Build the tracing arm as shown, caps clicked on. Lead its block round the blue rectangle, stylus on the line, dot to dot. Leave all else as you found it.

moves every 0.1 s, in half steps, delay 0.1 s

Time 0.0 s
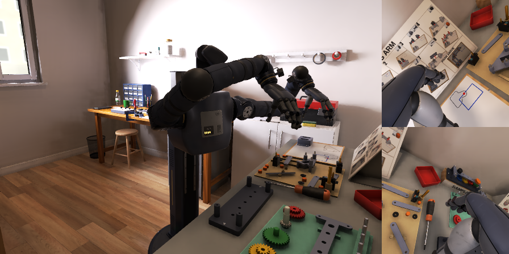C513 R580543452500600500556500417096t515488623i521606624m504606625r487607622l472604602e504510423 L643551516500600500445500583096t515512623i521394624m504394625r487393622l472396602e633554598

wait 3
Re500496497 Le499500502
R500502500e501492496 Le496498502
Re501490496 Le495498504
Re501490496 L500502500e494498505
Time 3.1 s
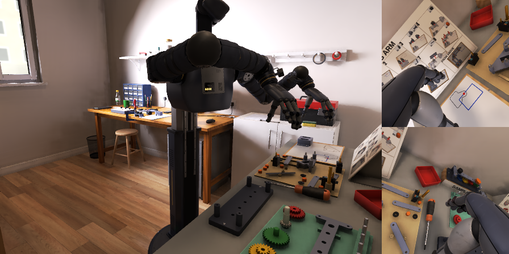C513 R580544453500600500556500417096t515488623i521606624m504606625r487607622l472604602e509487417 L643551516500600500445500584096t515512623i521394624m504394625r487393622l472396602e613537607

hold
hold
hold
hold
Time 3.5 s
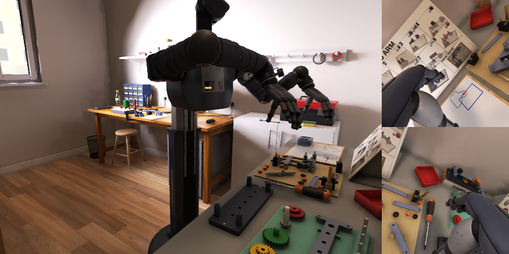C513 R580544453500600500556500417096t515488623i521606624m504606625r487607622l472604602e509486417 L643552516500600500445500584096t515512623i521394624m504394625r487393622l472396602e613536607

R481492473 L494498488500506500500
R460486447 L487498475500510500500
R448484430 L478498463500514500500
R443484421 L471500455500516500500
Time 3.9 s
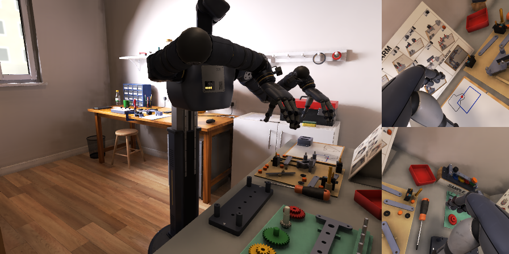C513 R574541443500600500556500417096t515488623i521606624m504606625r487607622l472604602e497485412 L641552511500600500451500587096t515512623i521394624m504394625r487393622l472396602e617533606

R431484412 L471500450500518500500
R418482407 L470500444498522499500
R406478402 L466500436498524499500
R402478402 L462500431499526502500
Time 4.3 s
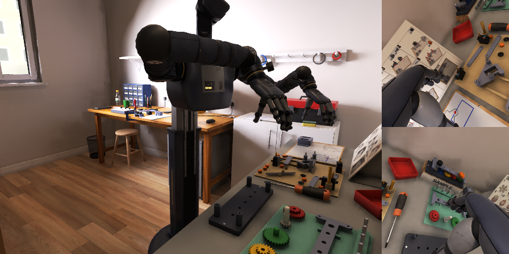C513 R556537422500600500556500417096t515488623i521606624m504606625r487607622l472604602e468485408 L634552499500600500466500594096t515512623i521394624m504394625r487393622l472396602e628522600

R419482425 L468500443499522502500e554392463
R445486453 L482502464499514502500e529448469
R462488468 L489502471497510500500e512530469
R465488470 L486502469497510500500e506570459
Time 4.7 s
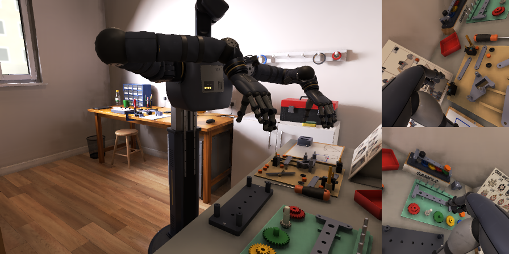C513 R542534409500600500556500417096t515488623i521606624m504606625r487607622l472604602e449486411 L629552489500600500478500598096t515512623i521394624m504394625r487393622l472396602e636511592

R462488468 L483500467500512500500
R451486462 L479500461500514500500
R422480450 L465500443500522500500
R396472445 L455498427500530500500
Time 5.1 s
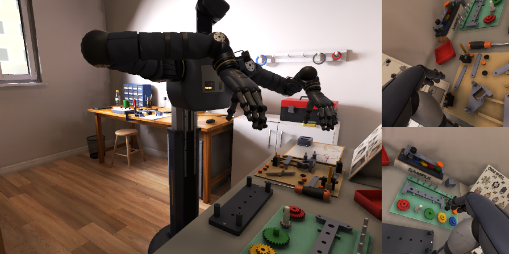C513 R530531400500600500556500417096t515488623i521606624m504606625r487607622l472604602e435487416 L624553480500600500490500600096t515512623i521394624m504394625r487393622l472396602e637527579

R387466456 L453498421498530499500
R395466470 L456498426498528499500
R409472481 L462500435500526500500
R425476486 L468500443499522502500
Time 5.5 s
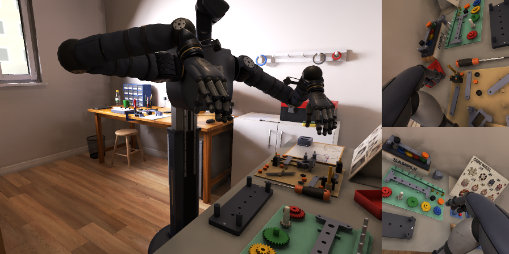C513 R507524392500600500556500417096t515488623i521606624m504606625r487607622l472604602e416491429 L614552463500600500512500599096t515512623i521394624m504394625r487393622l472396602e637537557

R437482490 L472502451499520502500
R446486494 L475504458498516499500
R454488497 L477502465498514499500
R461490498 L482502474500512500500
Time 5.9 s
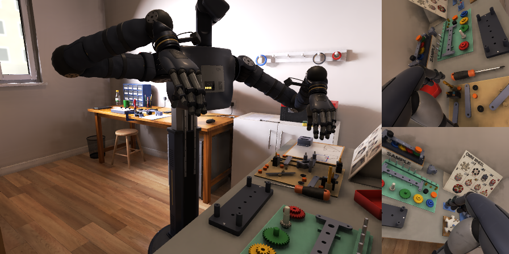C513 R495520391500600500556500417096t515488623i521606624m504606625r487607622l472604602e408494437 L609553453500600500526500597096t515512623i521394624m504394625r487393622l472396602e635539545

R478496499 L491500485
hold
L502500501
R502498501
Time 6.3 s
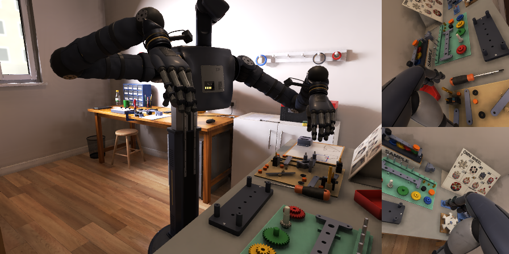C513 R492520390500600500556500417096t515488623i521606624m504606625r487607622l472604602e406495439 L607553451500600500528500596096t515512623i521394624m504394625r487393622l472396602e635539542

hold
hold
B500500505
B500500518
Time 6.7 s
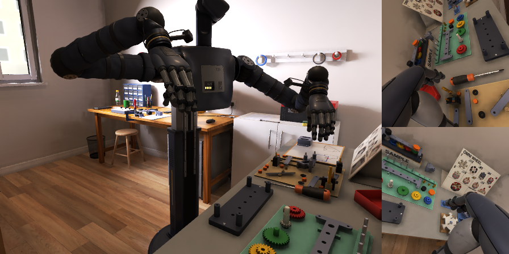C513 R493520390500600500556500417096t515488623i521606624m504606625r487607622l472604602e407495438 L608553452500600500527500596096t515512623i521394624m504394625r487393622l472396602e635540543

R503500500 B500500536
R506500502 L503500502 B500500551
R506500502500498500500 B500500560
L503500502 B500500565
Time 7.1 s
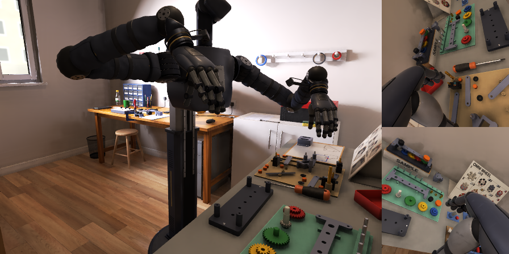C513 R510520389500600500565500424096t515488623i521606624m504606625r487607622l472604602e416495429 L617553464500600500516500599096t515512623i521394624m504394625r487393622l472396602e634539555

B500500564
L499500502 B500500558
B500500547
B500500532
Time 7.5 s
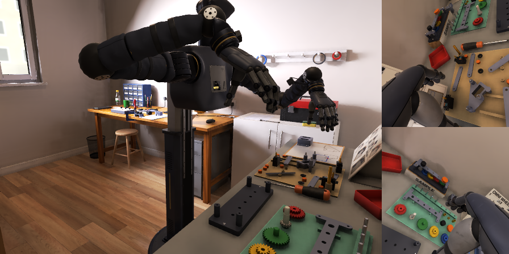C513 R538520393500600500579500438096t515488623i521606624m504606625r487607622l472604602e438495414 L629553486500600500497500600096t515512623i521394624m504394625r487393622l472396602e628539579

L497498498 B500500515
R494500498500502500500 L496498495
hold
hold
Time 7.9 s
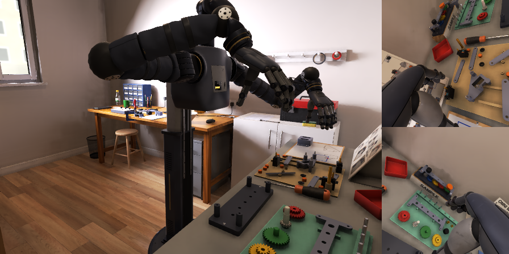C513 R543520394500600500581500441096t515488623i521606624m504606625r487607622l472604602e446495410 L630553491500600500493500600096t515512623i521394624m504394625r487393622l472396602e625540586

hold
hold
hold
Li501500500r500505501
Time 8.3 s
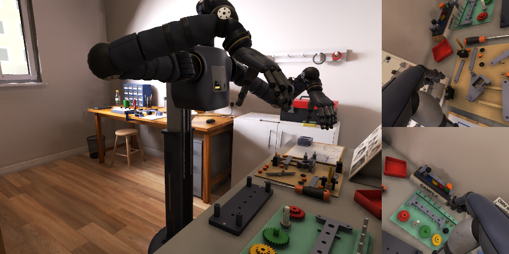C513 R543520394500600500581500441096t515488623i521606624m504606625r487607622l472604602e446495410 L631553491500600500493500600096t515512623i521394624m504394625r487393622l472396602e625539585

Lm501500500r500528499l501515506
Li502500500m502500500r501560478l505546502
Lr502560452l507564478
Lr504537447l506549454
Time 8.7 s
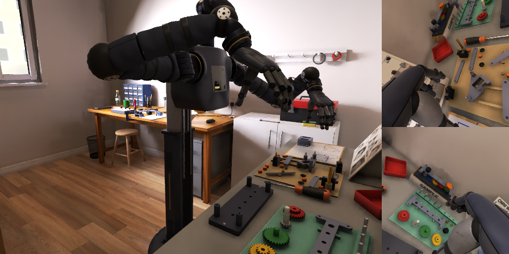C513 R543520394500600500581500441096t515488623i521606624m504606625r487607622l472604602e446495410 L630553491500600500493500600096t515512623i523395624m505394625r486439613l474426609e625539585

Ll503521458
Ll500500478
Lr500499497l500499493
L502502497500494500500t500494501i501510501m500507500r500499499l501500496
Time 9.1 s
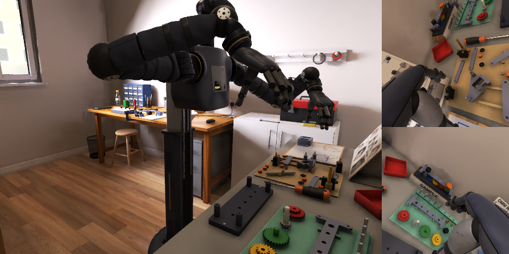C513 R543520394500600500581500441096t515488623i521606624m504606625r487607622l472604602e446495410 L630553491500600500493500600096t515512623i523394624m506394625r490460567l478461563e625539585

L509504485500482500500t500488501i501515501m500512500l501500497
L516510472500468500500i500514501m500512500
L526516462500450500500t500487500i500511500m500512500
L531524453500438500500t500487500i500512500m500512500
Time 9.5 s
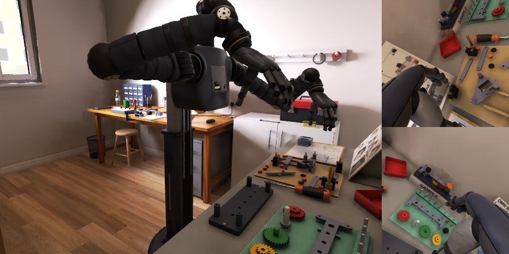C513 R543520394500600500581500441096t515488623i521606624m504606625r487607622l472604602e446495410 L633555486500600500475500597079t515501624i524409626m506406625r490460566l479461559e625541582

L535534448498434499500t500486500i500511500m500512500
L539544446500432497500t500487500i500511500m500512500
L539550449501432498500t500489500i500511500m500512500
L534554456500440500500t500490500i500506500m500511500
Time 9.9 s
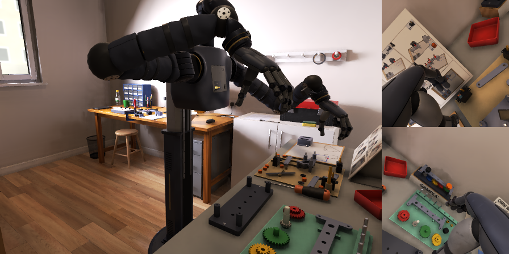C513 R543520394500600500581500441096t515488623i521606624m504606625r487607622l472604602e446495410 L641563475500600500431500572049t515485624i524423626m506420625r490460566l479461559e623546569

L524564465500458497500t500498500i500504500m500505500
L513566477500476497500t500498500m500503500
L503552490i500503500
L500534497t501489498i499507498m500506498r500500498l500500499
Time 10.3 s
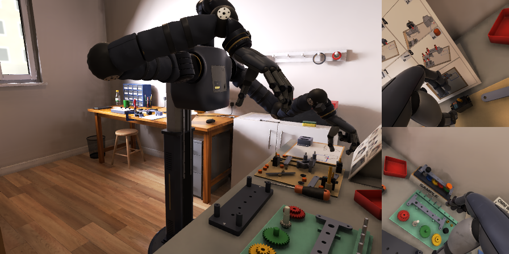C513 R543520394500600500581500441096t515488623i521606624m504606625r487607622l472604602e446495410 L646577468500600500414500551036t515480624i524429626m506428625r490460566l479461559e617551558

L500516500t500499500i500501500m500501500r500500499l500500501
Lt500499500i500498500l500500501
Lr500500501l500500501
hold
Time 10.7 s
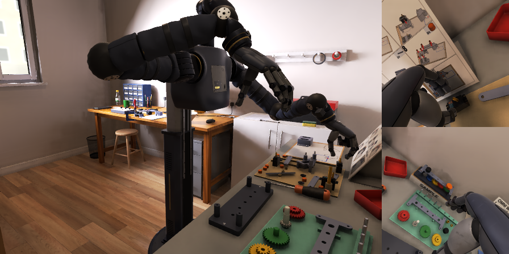C513 R543520394500600500581500441096t515488623i521606624m504606625r487607622l472604602e446495410 L646579468500600500414500551032t515476624i524430625m506430625r490460565l479461560e616552559

L500506503t500501500
L502522504500498500500
L504534505
L503530502
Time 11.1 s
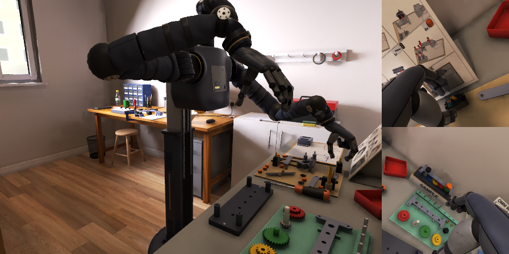C513 R543520394500600500581500441096t515488623i521606624m504606625r487607622l472604602e446495410 L646582469500600500414500550033t515477624i524429625m506430625r490460566l479461560e615553559

L502522501
L500514500
L501508498
hold
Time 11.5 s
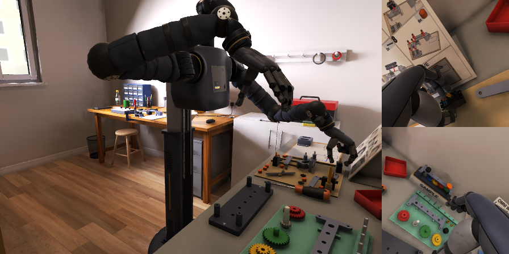C513 R543520394500600500581500441096t515488623i521606624m504606625r487607622l472604602e446495410 L646587469500600500414500550033t515477624i524429625m506430625r490460566l479461560e614554560

hold
Lt500498500i500502500m500503500
Lt500496500i500505500m500505500
hold
Lt500496500i500505500m500505500
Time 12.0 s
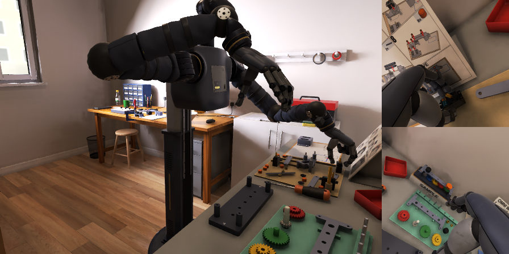C513 R543520394500600500581500441096t515488623i521606624m504606625r487607622l472604602e446495410 L647587469500600500414500550027t515475624i524432625m506433625r490460566l479461560e614554560

Lt500497500i500505500m500505500
Lt500497500i500505500m500505500
Lt500497500i500505500m500505500
Lt500497500i500505500m500505500
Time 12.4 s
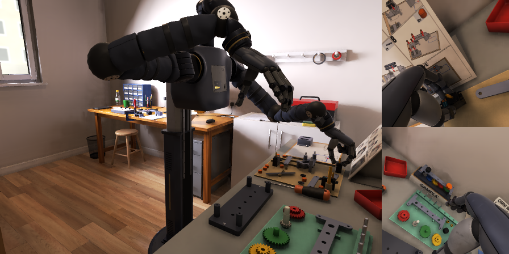C513 R543520394500600500581500441096t515488623i521606624m504606625r487607622l472604602e446495410 L647587469500600500414500550018t515471624i524438625m506438626r490460566l479461560e614554560

Lt500501500i500503500m500501500
Lt500492498i499504499m500504498r500500499l500500499
Lt502480494i498508497m500508496r500500497l501500497
Lt503471489i498512495m500512494
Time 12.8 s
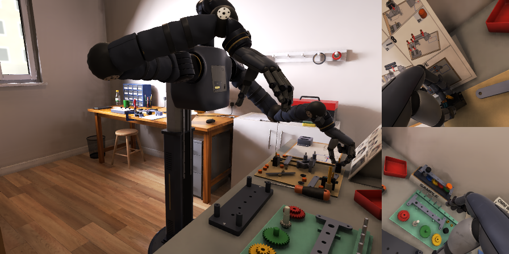C513 R543520394500600500581500441096t515488623i521606624m504606625r487607622l472604602e446495410 L647587469500600500414500550016t515471624i524440626m506440625r490460566l478461560e614554560

Li498512495m499512494r500500497
Lt503473489i498514494m499514493r500500497l501500497
L500490500
L499476502r500500497
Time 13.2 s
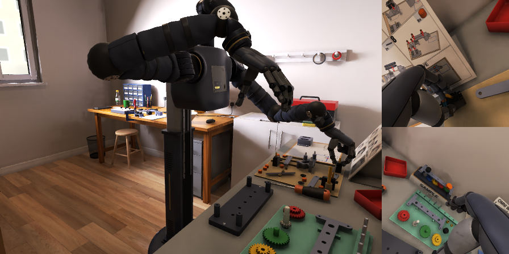C513 R543520394500600500581500441096t515488623i521606624m504606625r487607622l472604602e446495410 L647587469500600500414500550014t516469624i523440625m506441625r490460562l479461556e614554560

L502466514501492498500i498514495r500500497l500500498
L504464534500484497500e511490516
L508464565501472496500r499499497l500500498
L512464593502460494500
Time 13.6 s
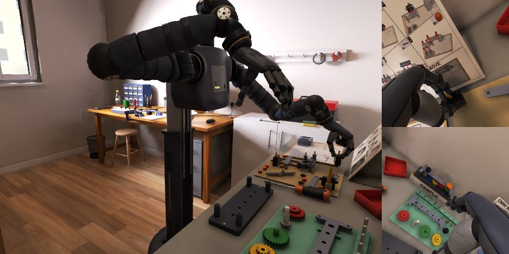C513 R543520393500600500581500441096t515488623i521606624m504606625r487607622l472604602e446494410 L648579476502600500408502539013t516469624i524440625m507441625r490460558l479461553e616553564

L514466609503454492500
L515468615503452492500t502474490r500499499l500499499
L512472615505450494500
L512474613508450493500e505492549
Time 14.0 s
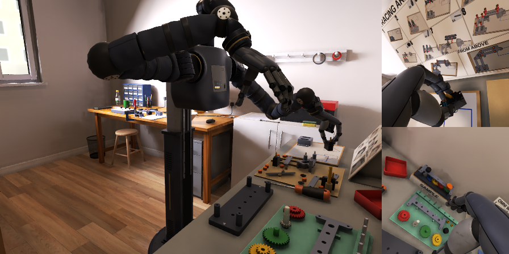C513 R543520394500600500581500441096t515488623i521606624m504606625r487607622l472604602e446495410 L650572501507600503400507504013t516469624i524440625m507441625r490459557l479460552e615554576

L512480593506460495500r500499499l500499499e531460552
L512488567505470496500e565408557
L512494557504474498500e568386552
L513496558504474498500e550396543
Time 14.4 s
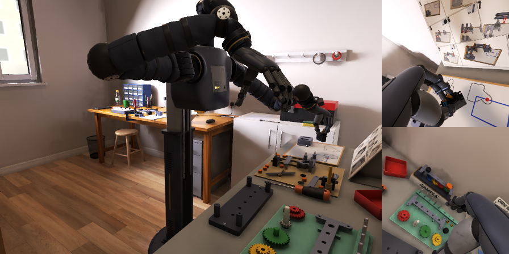C513 R543520394500600500581500441096t515488623i521606624m504606625r487607622l472604602e446495410 L653569518510599509403512479013t516469624i524440625m507441625r490458556l478459551e626538588

L517494576507466498500e538396542
L523492601507456498500e528392549
L522496615507450498500e514400554
L515502618508450499500e502420550
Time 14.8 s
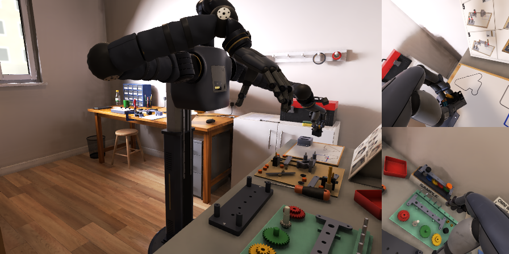C513 R543520394500600500581500441096t515488623i521606624m504606625r487607622l472604602e446495410 L657568539509598516414516451013t516469624i524440625m507441625r490458556l478459551e631515599

L514506609508452499500e494444544
L517510596508458499500e492462534
L514516574507468500500e492480524
L509522547504480501500
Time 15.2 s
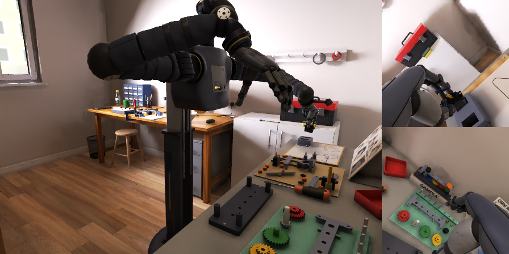C513 R543520394500600500581500441096t515488623i521606624m504606625r487607622l472604602e446495410 L659570559504597523432519429013t516469624i524440625m507441625r490458556l478459551e630507605

L505526526503490500500
L503524510
L500516500t503473490r499499500l500499500
L498506499500500500500
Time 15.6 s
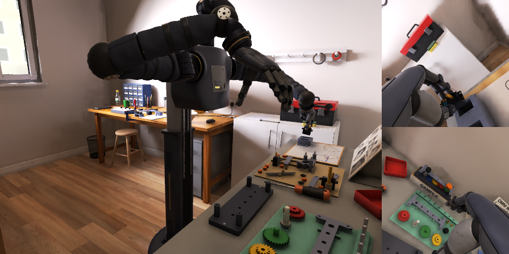C513 R543520394500600500581500441096t515488623i521606624m504606625r487607622l472604602e446495410 L660575564502597524437520425013t516469624i524440625m507441625r490458556l478459551e629508608

L498500499
hold
hold
L500502497504500498500
L499506492508498493500
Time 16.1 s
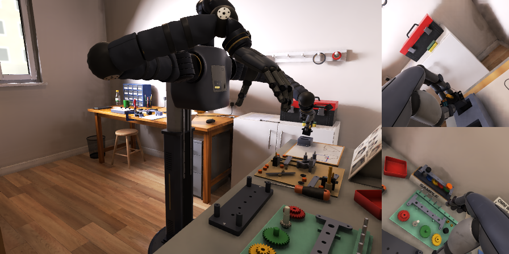C513 R543520394500600500581500441096t515488623i521606624m504606625r487607622l472604602e446495410 L660575564502597524437520425014t516469624i524440625m507441625r489457556l478458551e629508607

L499504492508498493500
hold
hold
L499500502
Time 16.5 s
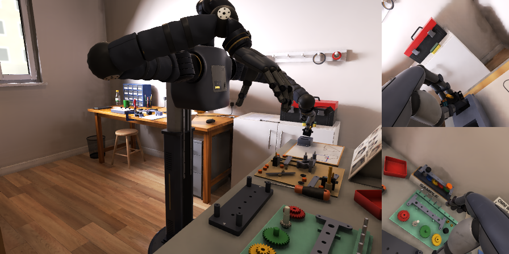C513 R543520394500600500581500441096t515488623i521606624m504606625r487607622l472604602e446495410 L660576562505596529439526425014t516469624i524440625m507441625r489457556l478458551e630510604

hold
hold
L500500500
L500504500499498502500
L500508500497498500500
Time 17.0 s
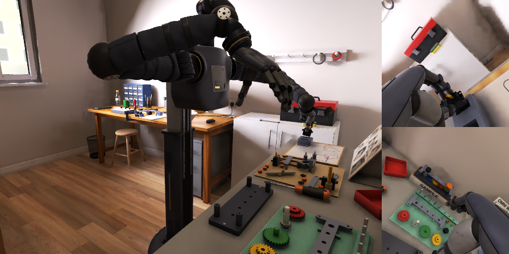C513 R543520394500600500581500441096t515488623i521606624m504606625r487607622l472604602e446495410 L660576562505596529439526425014t516469624i524440625m507441625r489457556l478458551e630510604

L499508502
L499506502
L500506497
L499504494
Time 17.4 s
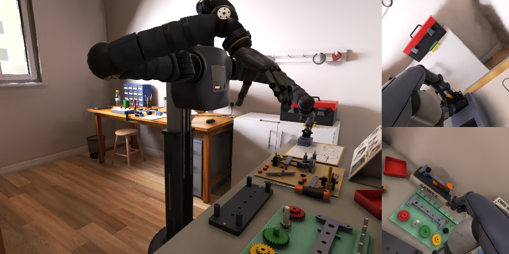C513 R543520394500600500581500441096t515488623i521606624m504606625r487607622l472604602e446495410 L660578562505596528439525425014t516469624i524440625m507441625r489457556l478458551e630510604

L499502494
L501502496496500502500
L502502504485500503500
L501502511473500502500
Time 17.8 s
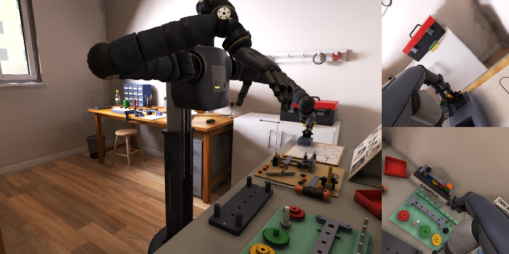C513 R543520394500600500581500441096t515488623i521606624m504606625r487607622l472604602e446495410 L660579561504597525439522424014t516469624i524440625m507441625r489457556l478458551e630510605

L501504516469500501500t504473489
L502504514470500502500
L500506510483500502500
L499508504494500501500
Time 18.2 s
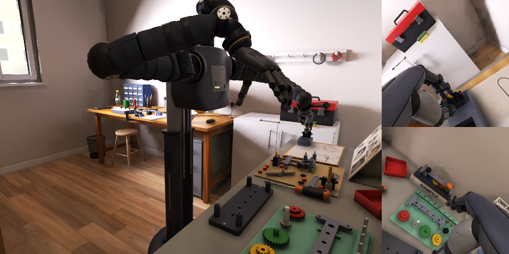C513 R543520394500600500581500441096t515488623i521606624m504606625r487607622l472604602e446495410 L660580564503600506439507421014t516469624i524440625m507441625r489457556l478458551e625508614

L499510502
L499510502
L499510502e504496495
L500510500
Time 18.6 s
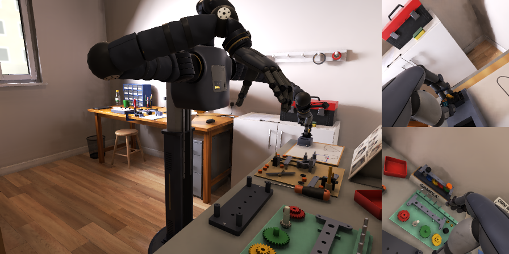C513 R543520394500600500581500441096t515488623i521606624m504606625r487607622l472604602e446495410 L660582564502600504439504421014t516469624i524440625m507441625r489457556l478458551e624508616

L500510500
L500512500
L500508500
hold
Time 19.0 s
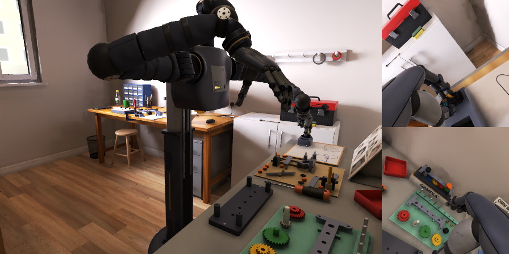C513 R543520394500600500581500441096t515488623i521606624m504606625r487607622l472604602e446495410 L660584564502600504439504421013t516469624i524440625m507441625r489457556l478458551e625508615

L500500500
hold
Lt503475491i497513495m499513494
Lt501489497i499506498m499506498
L500498500t500501500i500499500m500499500
Lt500502500i501498500m500498500
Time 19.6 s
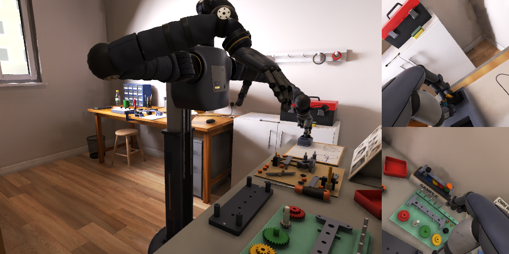C513 R543520394500600500581500441096t515488623i521606624m504606625r487607622l472604602e446495410 L660584564502600504439504421015t516470624i524440625m506440626r489457556l478458551e625508615

Lt500502500i500497500m500497500
L500498500t500503500i500496500m500496500
Lt500506500i500492500m500492500r500501502l500501501
L500488500t500504500r500500504l501502505
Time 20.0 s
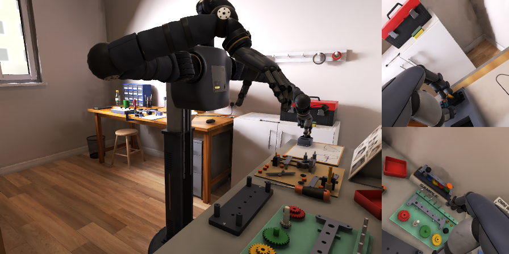C513 R543520394500600500581500441096t515488623i521606624m504606625r487607622l472604602e446495410 L660584564502600504439504421024t516474624i524435626m507435626r489457556l478458551e625508615

L500472500i500496500r501503505l500501503
L487458487500508500500r500502506l501502505
L468450466500520500500i499500500r500500504l500500503
L449456438500534500500r500499504l500500502
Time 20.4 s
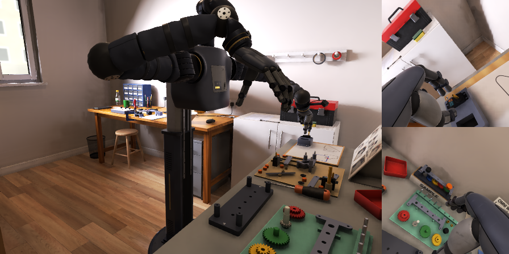C513 R543520394500600500581500441096t515488623i521606624m504606625r487607622l472604602e446495410 L658577562503600504435504424031t515476624i524431625m507430626r490460562l478460556e624506616

L431472412499546502500r500500502l500500502
L420484401499552502500e527508448
L417490401499554502500r500501501e529510439
L416492403500554503500l501500501e530512428
